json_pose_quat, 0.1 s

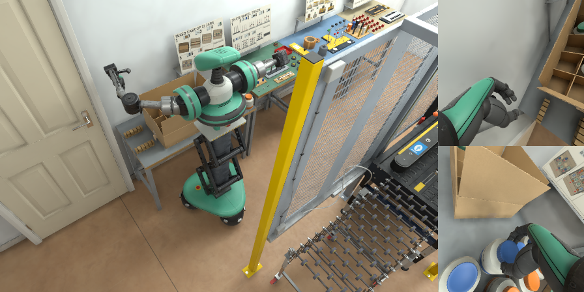R 329 -368 175, 0 0 -100, 71 70 -1, 48, tips 15 15 124, 24 78 125, 6 78 125, -10 40 57, -21 41 52. L 560 391 383, -22 13 -97, -84 48 26, 17, tips 15 -31 124, 24 -62 125, 6 -63 125, -10 -40 66, -21 -39 59. Base. Camera -1116 808 1765, 51 -37 -78, -58 -81 1
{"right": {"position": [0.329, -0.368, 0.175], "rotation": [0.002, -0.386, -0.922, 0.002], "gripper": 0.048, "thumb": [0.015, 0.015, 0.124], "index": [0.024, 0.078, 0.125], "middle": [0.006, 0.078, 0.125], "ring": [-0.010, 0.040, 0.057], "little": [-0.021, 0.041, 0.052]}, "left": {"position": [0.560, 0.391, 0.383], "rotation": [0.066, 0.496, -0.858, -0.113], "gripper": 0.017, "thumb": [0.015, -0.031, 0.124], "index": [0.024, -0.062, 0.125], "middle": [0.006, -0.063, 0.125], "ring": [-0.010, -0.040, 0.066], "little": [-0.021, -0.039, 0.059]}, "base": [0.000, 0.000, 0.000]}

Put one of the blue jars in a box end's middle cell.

{"right": {"rotation": [0.002, -0.386, -0.923, 0.001], "gripper": 0.033, "thumb": [0.017, 0.038, 0.119], "index": [0.023, 0.066, 0.123], "middle": [0.006, 0.065, 0.122], "ring": [-0.010, 0.042, 0.056], "little": [-0.021, 0.041, 0.051]}, "left": {"middle": [0.007, -0.063, 0.125], "little": [-0.021, -0.040, 0.059]}}
